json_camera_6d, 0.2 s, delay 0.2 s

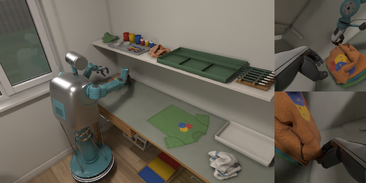R -99 -167 2167, 44 53 73, -46 -57 69, 0, tips 13 46 120, 21 57 125, 3 57 124. L -348 -198 2092, 31 64 70, -59 71 -39, 30, tips 15 -24 124, 21 -69 126, 4 -69 125. Base. Camera 1875, -9 -85 -52
{"right": {"position": [-0.099, -0.167, 2.167], "rotation": [-0.774, 0.633, 0.009, -0.455, -0.566, 0.687], "gripper": 0.000, "thumb": [0.013, 0.046, 0.120], "index": [0.021, 0.057, 0.125], "middle": [0.003, 0.057, 0.124]}, "left": {"position": [-0.348, -0.198, 2.092], "rotation": [0.748, 0.293, -0.596, -0.588, 0.709, -0.389], "gripper": 0.030, "thumb": [0.015, -0.024, 0.124], "index": [0.021, -0.069, 0.126], "middle": [0.004, -0.069, 0.125]}, "base": [0.000, 0.000, 0.000]}

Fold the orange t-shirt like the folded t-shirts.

{"right": {"position": [-0.100, -0.173, 2.163], "rotation": [-0.781, 0.624, 0.022, -0.444, -0.580, 0.683], "gripper": 0.000, "thumb": [0.020, 0.075, 0.104], "index": [0.020, 0.032, 0.112], "middle": [0.005, 0.046, 0.119]}, "left": {"position": [-0.348, -0.198, 2.092], "rotation": [0.748, 0.293, -0.596, -0.588, 0.709, -0.389], "gripper": 0.030, "thumb": [0.015, -0.024, 0.124], "index": [0.021, -0.069, 0.126], "middle": [0.004, -0.069, 0.125]}, "base": [0.000, 0.000, 0.000]}
